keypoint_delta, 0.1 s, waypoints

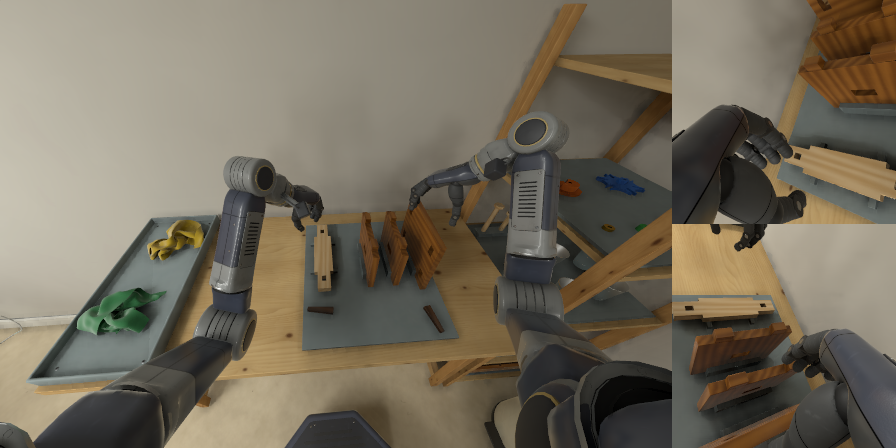R 238 365 418, -4 99 -10, -75 4 66, 86, tips 15 -4 124, 21 97 125, 4 97 125, -12 98 122, -28 98 106. L -77 420 440, -4 100 8, -65 3 -76, 35, tips 15 -24 124, 21 -73 125, 4 -75 125, -12 -77 122, -28 -80 110. Base. Camera 1494, 0 70 72, 100 0 0

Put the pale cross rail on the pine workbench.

R507496500513500515489499463t500500500i500500500m500500500r500500500l500500500 L563509503484499516520498503t500506501i500496500m500498500r500500500l500501500 B501500500
